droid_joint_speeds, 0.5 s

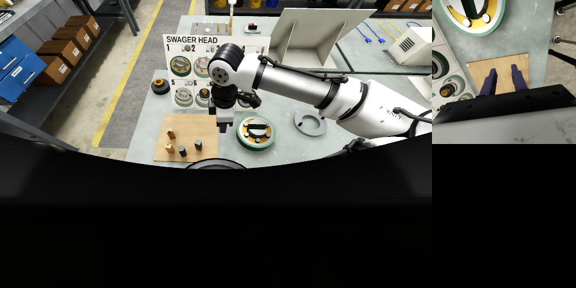R joints 78 101 -75 143 109 -91 -26, 523 -24 141, 0 -1 -100, -100 -3 0, 32. Torso joints 600. Base. Head 0 63. Camera 233 0 563, 45 0 -89, 0 -100 0

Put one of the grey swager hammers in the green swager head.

[-0.30, 0.21, 0.09, 0.04, 0.19, 0.15, 0.87, 0.71, 0.000, 0.000, 0.000, 0.000, 0.00, 0.00]
